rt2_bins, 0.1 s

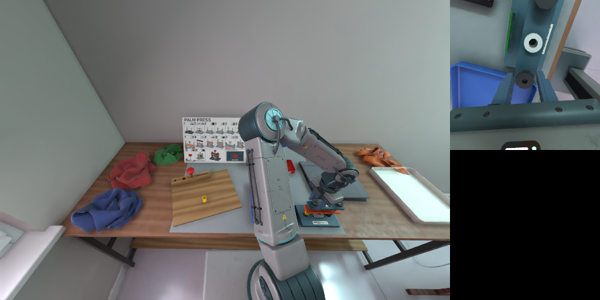R 345 -248 939, 0 0 -100, -96 -30 0, 36. Base. Head 0 42. Camera 7 150 1554, 74 0 -67, 0 -100 0

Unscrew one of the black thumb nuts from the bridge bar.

0 128 128 128 128 128 128 254 128 128 128 128 128
